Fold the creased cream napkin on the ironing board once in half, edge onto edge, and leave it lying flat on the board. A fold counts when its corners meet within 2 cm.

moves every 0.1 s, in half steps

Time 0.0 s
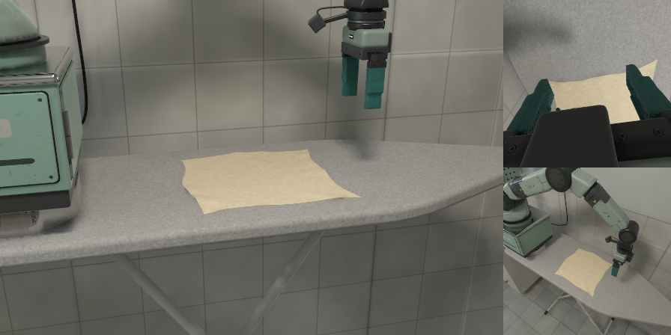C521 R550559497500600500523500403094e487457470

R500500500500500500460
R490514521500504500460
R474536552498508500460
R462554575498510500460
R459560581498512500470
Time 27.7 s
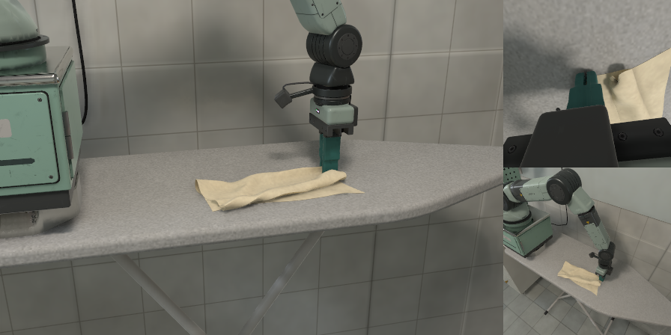C521 R536590487500600499524499403002e492466466

hold
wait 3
R498486496
R496470494
R499456490502500500500
R497454484
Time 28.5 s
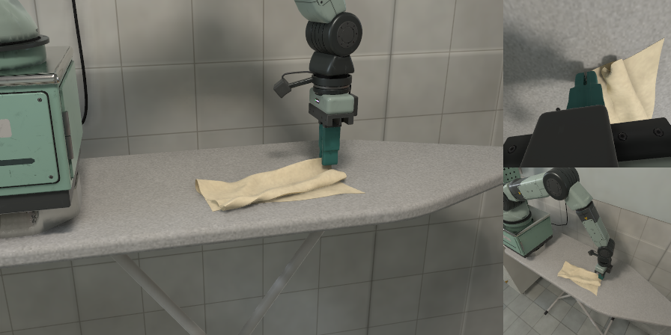C521 R535584485501600499524499403002e491461464

R502452476
R502452470
R503452462
R504456454
R506460448
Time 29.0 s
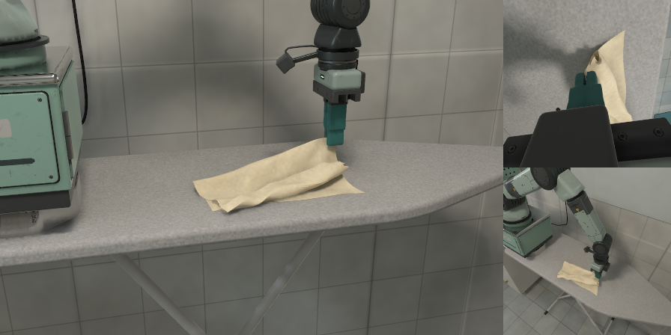C521 R536572475500600499524499403002e488451457

R508468450
R505480468502500500500
R501492486
hold
hold
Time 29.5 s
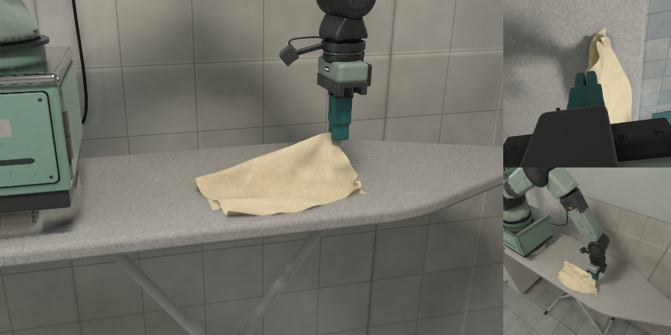C521 R536569470500600500524500403002e487448451

hold
hold
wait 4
R498512524496500500500
R496526546492500499500
R495536560488498497500
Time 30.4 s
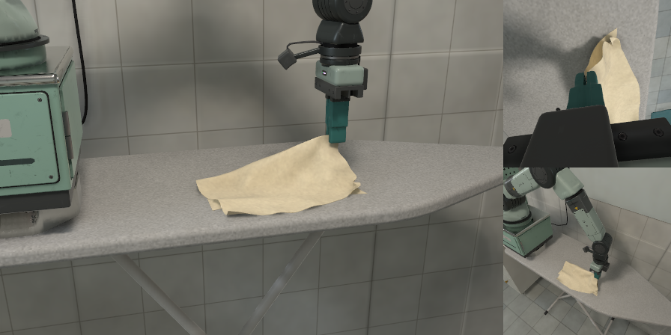C521 R536572476500600497524497403002e487450456

R498536554488500495500
R496542550488500497500
R499544540488500497500
R497544532488500497500
R498542528490500497500
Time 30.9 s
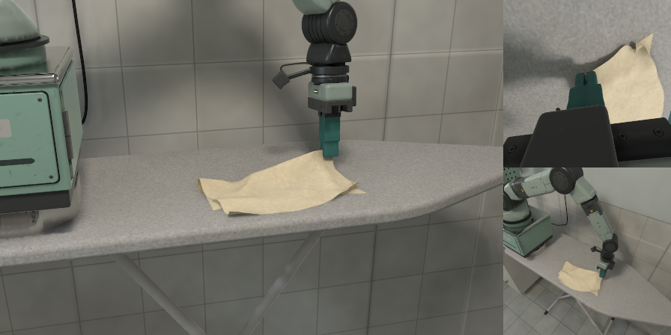C521 R535583487503599486524485404002e487460473

R500538520492500497500
R501532516492500497500
R499520510
hold
hold
hold
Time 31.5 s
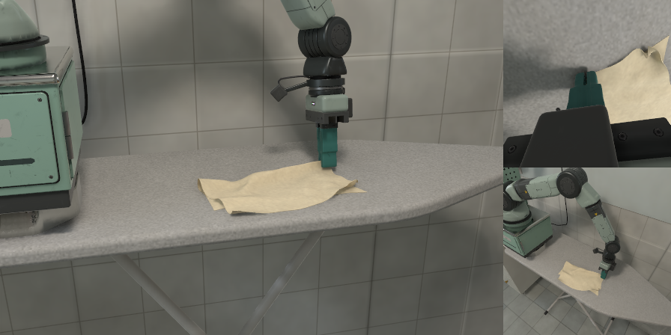C521 R535589490504598482523481405002e487467480

R500498500500500500526
R500496500
R500492500
R500486500
R500476502
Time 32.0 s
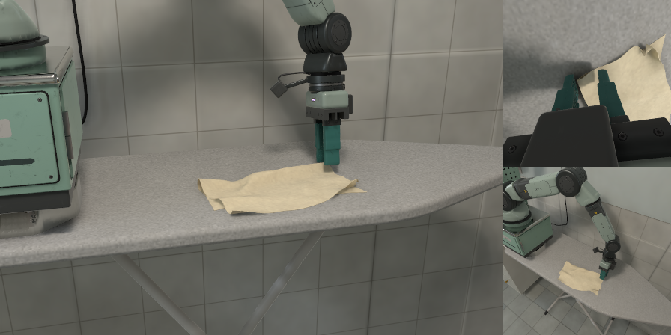C521 R536586490504598482523481405028e486465479

R500470502502500500500
R511474489512500503500
R524484472524500506500
R533492459526500506500
R533498459522500506500
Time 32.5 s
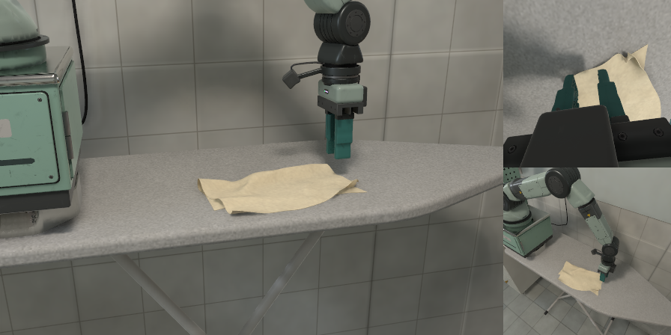C521 R540582484501600496524496403028e490461467

R524502474514500503500
R509502491
hold
hold
R500514494500500500472
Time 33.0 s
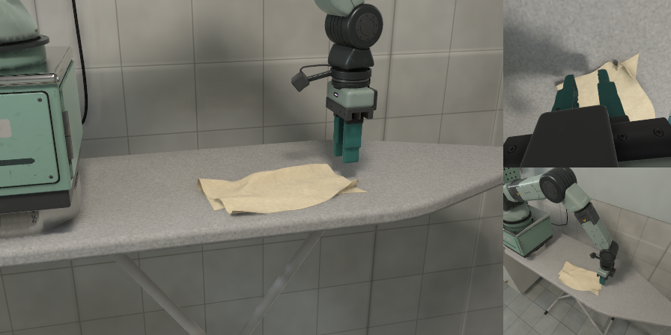C521 R542582482500600500524500403028e492462460

R501528490
R503534486
R503528486
R503522484
R503520482
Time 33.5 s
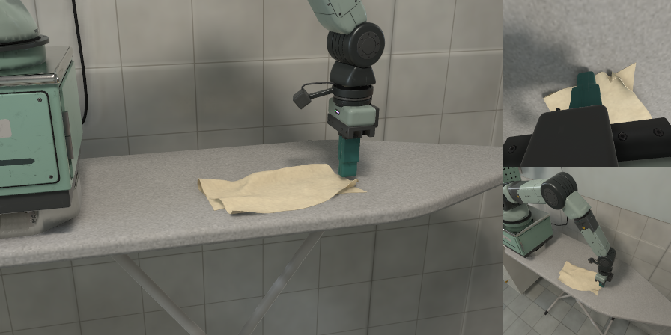C521 R543589478500600500524500403000e495467458

R506512478
R508504475
R510500471
R513500467
R513500469
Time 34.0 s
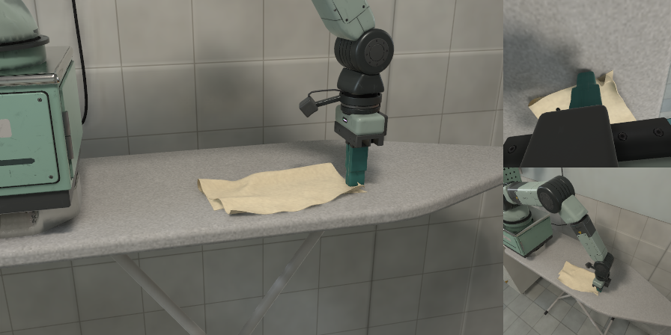C521 R545590471500600500524500403000e496469454

R512498473
R510494479
R509486487
R512472497
R516460503
